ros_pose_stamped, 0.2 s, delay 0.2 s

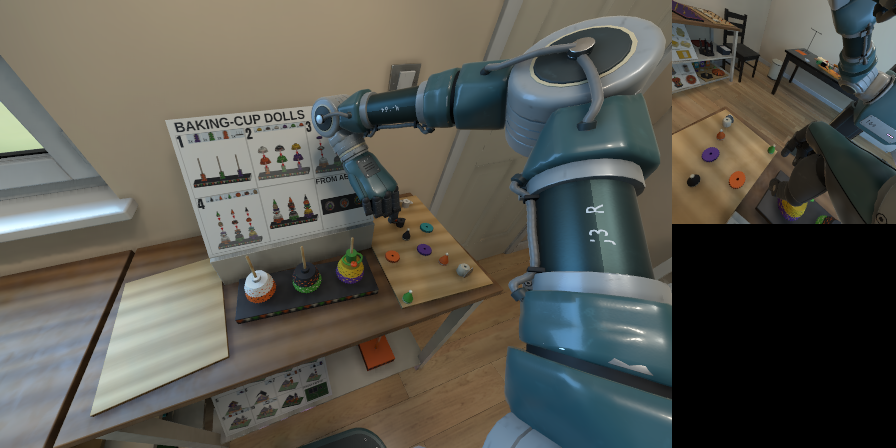R 479 -221 957, -1 -24 -97, -97 -24 6, 21, tips 15 21 125, 15 72 125, 7 43 74, -10 40 66, -22 39 60. Base. Head -14 43. Camera 134 -24 1281, 71 -18 -69, -25 -97 0
pose: {position: {x: 0.4786, y: -0.2208, z: 0.9575}, orientation: {x: 0.785, y: -0.608, z: 0.070, w: 0.095}}
gripper: {position: 0.0214}
thumb: {thumb_x: 0.0146, thumb_y: 0.0214, thumb_z: 0.1247}
index: {index_x: 0.0151, index_y: 0.0724, index_z: 0.1253}
middle: {middle_x: 0.0066, middle_y: 0.0430, middle_z: 0.0735}
ring: {ring_x: -0.0101, ring_y: 0.0403, ring_z: 0.0662}
little: {little_x: -0.0216, little_y: 0.0394, little_z: 0.0596}
base: {forward: 0.0000, left: 0.0000, turn_left: 0.000}
head: {pan: -0.251, tilt: 0.752}

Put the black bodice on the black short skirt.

pose: {position: {x: 0.4837, y: -0.2435, z: 0.9576}, orientation: {x: 0.681, y: -0.721, z: 0.060, w: 0.108}}
thumb: {thumb_x: 0.0148, thumb_y: 0.0207, thumb_z: 0.1241}
index: {index_x: 0.0151, index_y: 0.0722, index_z: 0.1253}
middle: {middle_x: 0.0066, middle_y: 0.0433, middle_z: 0.0733}
ring: {ring_x: -0.0102, ring_y: 0.0403, ring_z: 0.0663}
little: {little_x: -0.0214, little_y: 0.0395, little_z: 0.0596}
